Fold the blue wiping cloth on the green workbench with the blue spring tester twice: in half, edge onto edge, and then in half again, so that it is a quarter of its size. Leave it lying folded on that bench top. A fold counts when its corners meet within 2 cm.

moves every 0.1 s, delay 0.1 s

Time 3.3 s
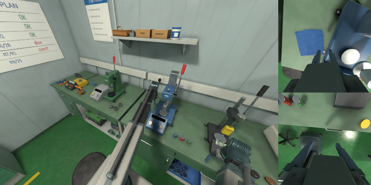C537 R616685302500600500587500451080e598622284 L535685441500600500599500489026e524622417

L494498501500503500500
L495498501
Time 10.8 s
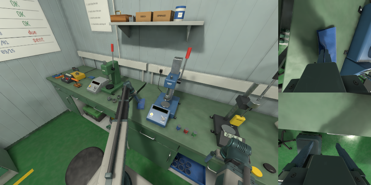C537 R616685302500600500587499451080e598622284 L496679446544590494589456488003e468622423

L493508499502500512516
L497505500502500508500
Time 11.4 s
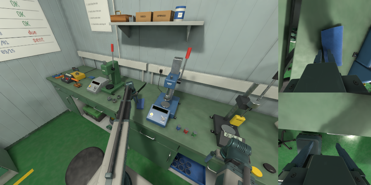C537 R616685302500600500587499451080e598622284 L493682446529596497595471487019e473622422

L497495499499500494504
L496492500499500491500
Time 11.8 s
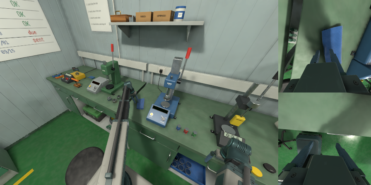C537 R616685302500600500587499451080e598622284 L491680446537593495592463487034e468622423

hold
hold
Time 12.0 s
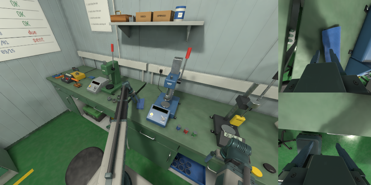C537 R616685302500600500587499451080e598622284 L491679446542591494590458488034e464622424

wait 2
R500499499
hold
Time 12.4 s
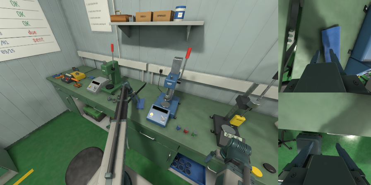C537 R616685302500600500587499451080e598622284 L491679446542591494590458488034e464622424

hold
R500497499 L499496499
R500491499e500492499 L499490499e500492500
R500485499e500486499 L500484499e501486500
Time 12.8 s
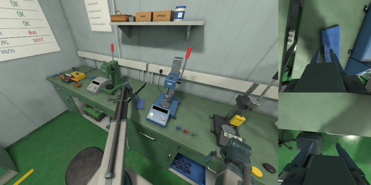C537 R616685302500600500587499451080e598622284 L491679446542591494590457488034e464622424

R500484499e500485499 L500483499e501485500
R500490499e500491499 L500489499e501491500
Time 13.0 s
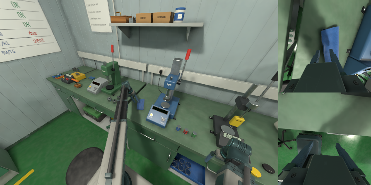C537 R616685302500600500587500451080e598622284 L491679446542590494590457488034e464622424

hold
hold
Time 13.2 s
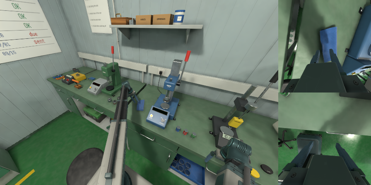C537 R616685302500600500587500451080e598622284 L491679446542591494590457488034e464622424

hold
hold
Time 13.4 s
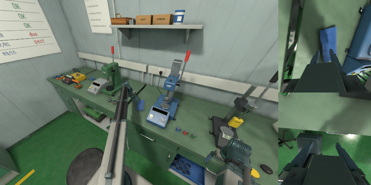C537 R616685302500600500587500451080e598622284 L491679446542591494590457488034e464622424

L502500502503507502500
L505502505506515504500
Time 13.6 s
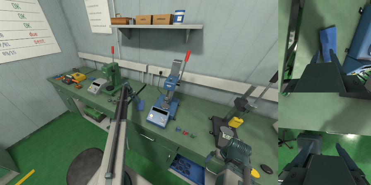C537 R616685302500600500587500451080e598622284 L491679446542591494590458486034e464622424

L507504507508521505500
L508504508509525506503
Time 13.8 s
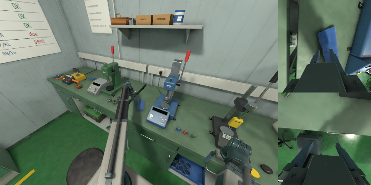C537 R616685302500600500587499451080e598622284 L492680448538592494588462472034e466622425

L509504510509528507500
L509504510508529507500
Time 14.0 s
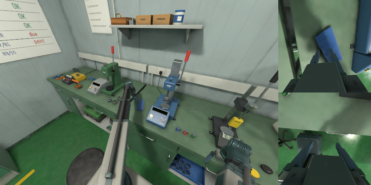C537 R616685302500600500587499451080e598622284 L494681450532594493582468453034e471622428

L509503509507529506500
L509502509506528506500
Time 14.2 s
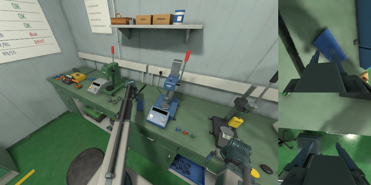C537 R616685302500600500587499451080e598622284 L496683452526596492571475434037e476622431

L509502509505528506500
L509501509504529506500
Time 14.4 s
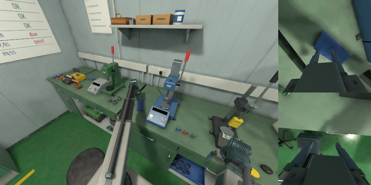C537 R616685302500600500587499451080e598622284 L498683455520598491556481419037e481622434

L509500509503530505500
L509500510503529505503
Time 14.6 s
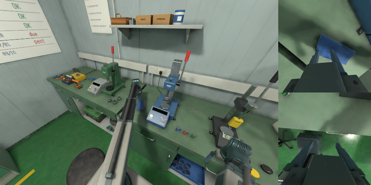C537 R616685302500600500587499451080e598622284 L500684457513599490537485408037e486622437

L508499510502529505500
L508499509501528505500
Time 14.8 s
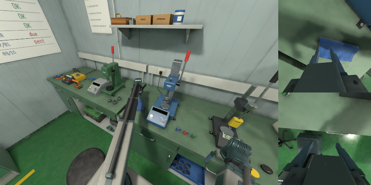C537 R616685302500600500587499451080e598622284 L502684459507599489516488402037e491622439

L507498507500523504500
L505498505500516503500
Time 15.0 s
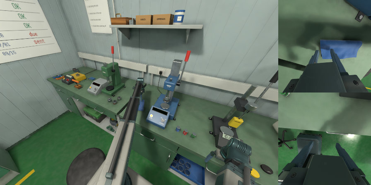C537 R616685302500600500587499451080e598622284 L504685461502599488496489401040e496622442

L503498502500509502500
hold
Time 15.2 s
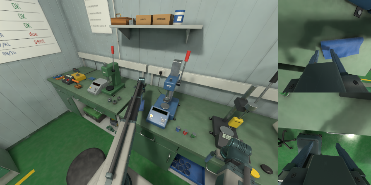C537 R616685302500600500587499451080e598622284 L505685462498599488486488402040e499622444

hold
L499498499
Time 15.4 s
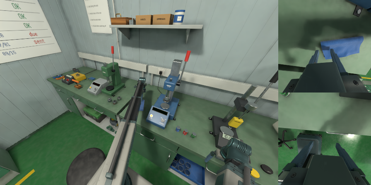C537 R616685302500600500587499451080e598622284 L505684462498599488485488402040e500622444

hold
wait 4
R499501499 L500500500
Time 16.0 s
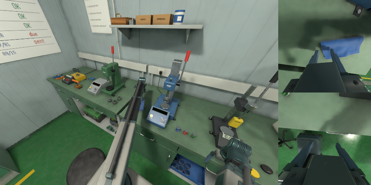C537 R616685302500600500587499451080e598622284 L505684462498599488485488402040e500622444

R499507499e500508500 L500506500e499508501
R500513499e500514500 L500512499e499514500
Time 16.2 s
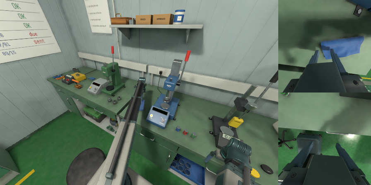C537 R616685302500600500587499451080e598622284 L505684463498599488485488402040e500622444

R500513499e500515500 L499513499e499515500
R500508499e500509500 L499507499e499509500
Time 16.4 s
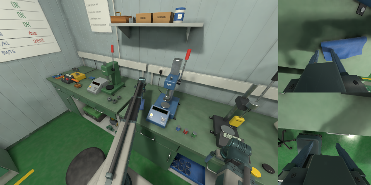C537 R616685302500600500587499451080e598621284 L505685462498599488485488402040e500621444

hold
L500499499
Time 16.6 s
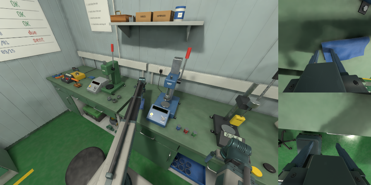C537 R616685302500600500587500451080e598622284 L505684463498599489485488402040e500622445

hold
hold
L500499499500500500490
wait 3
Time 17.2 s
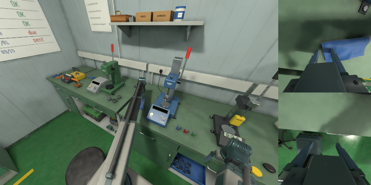C537 R616685302500600500587500451080e598622284 L505684463498599489485489402040e500622444

hold
L500499499
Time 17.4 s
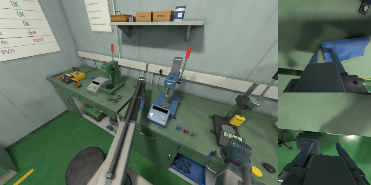C537 R616685302500600500587500451080e598622284 L505684463498599488485488402031e500622444

L500499499500500499490
L500499497
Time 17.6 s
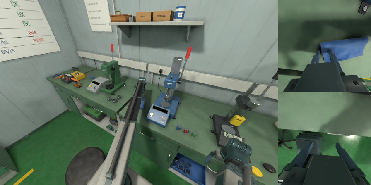C537 R616685302500600500587500451080e598622284 L505684462498599488485488402030e500622444

L499499497501500500490
L499499495
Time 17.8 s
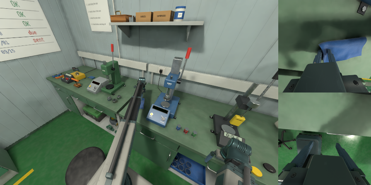C537 R616685302500600500587500451080e598622284 L505684462498599488485488402021e500622444

L499499496500500500494
L499499494500500500494
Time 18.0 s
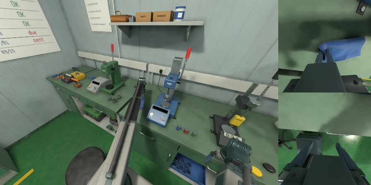C537 R616685302500600500587500451080e598622284 L505684461498599488485488402012e500622443

L499500494
L499499494
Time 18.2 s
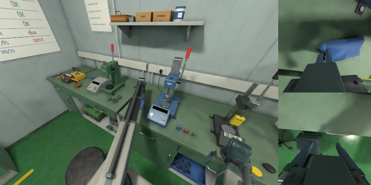C537 R616685302500600500587500451080e598622284 L504684460498599488485488402008e500622443

L499499495
hold
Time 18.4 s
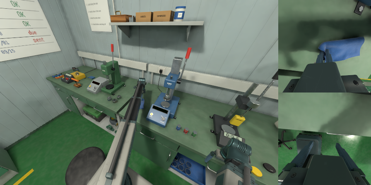C537 R616685302500600500587500451080e598622284 L504684459498599488485488402008e500622442

L500499497
hold
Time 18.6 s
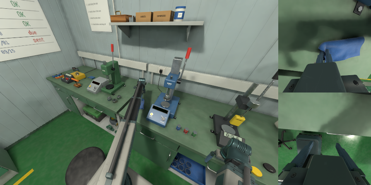C537 R616685302500600500587500451080e598622284 L504684459498599488485488402008e499622441

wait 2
R500497500 L500497498
R500494500 L500494498
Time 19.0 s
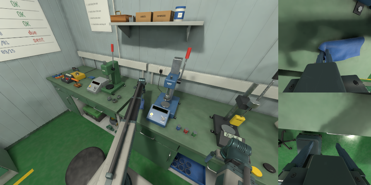C537 R616685302500600500587500451080e598622284 L504684459498599488485488402008e500622441

R500493500 L500492498
R499495499
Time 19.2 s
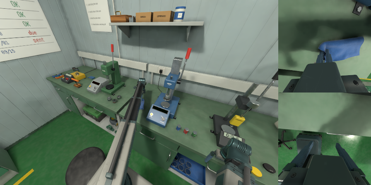C537 R616685302500600500587499451080e598622284 L504684458498599488485488402007e500622440

hold
hold
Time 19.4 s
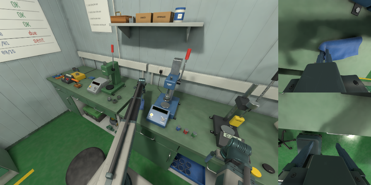C537 R616685302500600500587499451080e598622284 L504684458498599488485488402007e500622440

hold
L499499498507500499500
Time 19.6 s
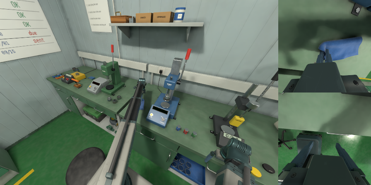C537 R616685302500600500587499451080e598622284 L504684458498599488485488402007e500622440

L499500496514500498500
L499498494517500497500
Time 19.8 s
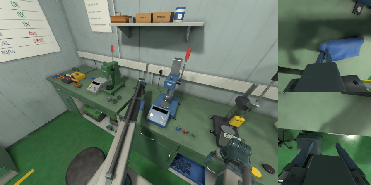C537 R616685302500600500587499451080e598622284 L504685458499600495485495401007e499622438

L500495495518500497500
L499493493519500498500
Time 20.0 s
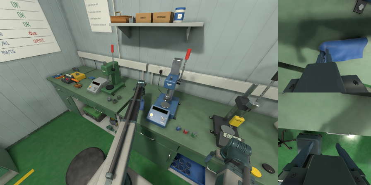C537 R616685302500600500587499451080e598622284 L504685457501600508485508401007e498622429

L499490489519500498500
L498488486518500497500
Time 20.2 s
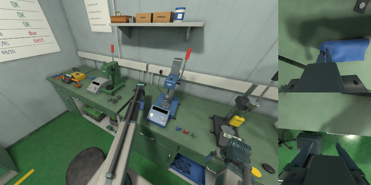C537 R616685302500600500587499451080e598622284 L504683455503598522485522403007e497622419

L498486485516500497500
L498485483515500498500
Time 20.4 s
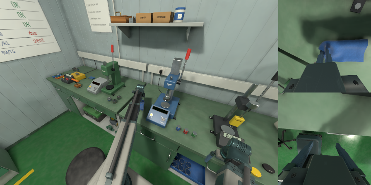C537 R616685302500600500587499451080e598622284 L504681452505594534486534407007e495622408

L498485479514500498500
L497486476512500498500
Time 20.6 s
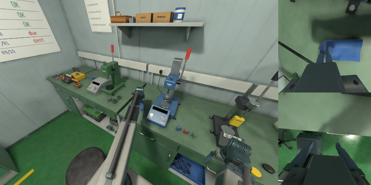C537 R616685302500600500587499451080e598622284 L503678448507590544487544411007e493622398

L497487475510500499500
L497492474
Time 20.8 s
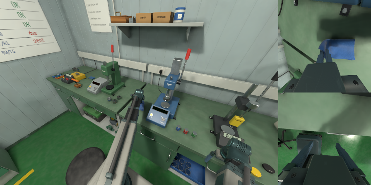C537 R616685302500600500587499451080e598622284 L503676443508585551487552415007e492622388

L498497474
L498501475498500500500
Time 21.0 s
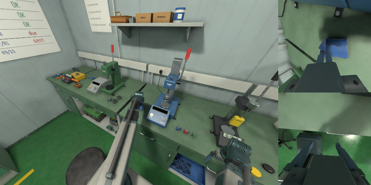C537 R616685302500600500587499451080e598622284 L502675438508584554487554417007e491622380

L498504478495500500500
L498503487
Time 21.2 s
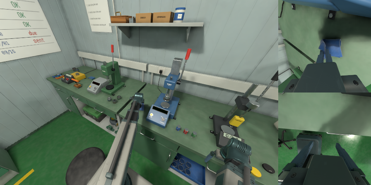C537 R616685302500600500587500451080e598622284 L502675432508585552487553416007e491622375

L499501495
hold
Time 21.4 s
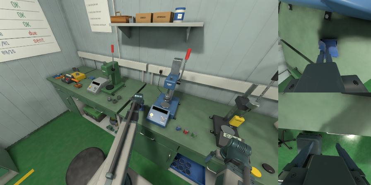C537 R616685302500600500587500451080e598622284 L501676430508586550487551415007e490622374

L500499499
L500499498499500501500
L500503495496500501500
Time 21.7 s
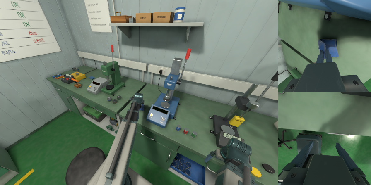C537 R616685302500600500587500451080e598622284 L501676430508586550487550415007e490622374

L500506492493500501500
L500507491491500501500
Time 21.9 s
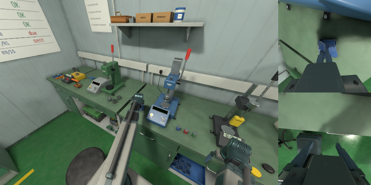C537 R616685302500600500587500451080e598622284 L501677430507588547487548413007e491622375

L501507492491500501500
L501506494492500501500
